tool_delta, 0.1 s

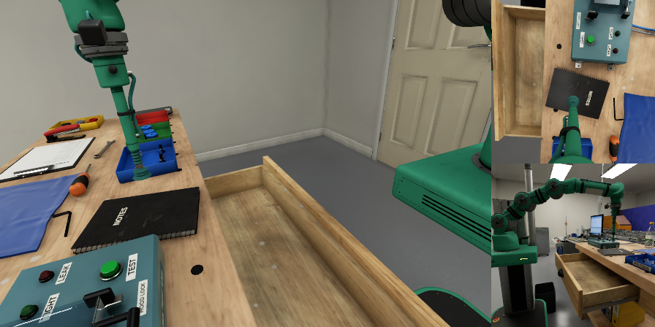R -211 203 408, -1 100 -3, -85 -2 -53, 40. Camera 1173, -4 43 90, 100 10 0

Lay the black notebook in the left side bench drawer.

R499508498502498497500
